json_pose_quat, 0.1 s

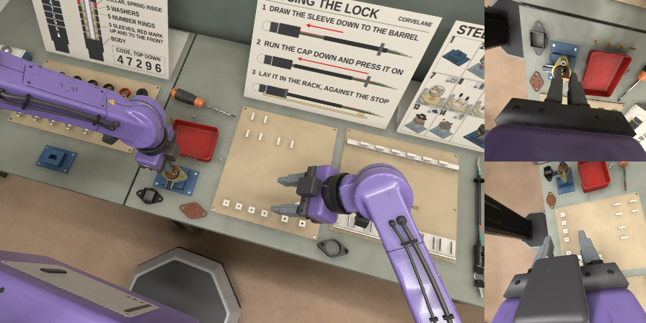R 398 -236 177, -5 64 -77, 100 7 0, 51. L 404 48 95, 0 0 -100, 100 7 0, 15. Base. Camera 218 -217 787, 34 13 -93, 34 -94 0
{"right": {"position": [0.398, -0.236, 0.177], "rotation": [0.250, -0.639, -0.689, -0.233], "gripper": 0.051}, "left": {"position": [0.404, 0.048, 0.095], "rotation": [0.000, 0.682, 0.731, 0.001], "gripper": 0.015}, "base": [0.000, 0.000, 0.000]}

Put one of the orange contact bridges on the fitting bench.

{"right": {"position": [0.398, -0.237, 0.177]}, "left": {"position": [0.442, 0.019, 0.102], "rotation": [-0.001, 0.682, 0.731, 0.001], "gripper": 0.000}}
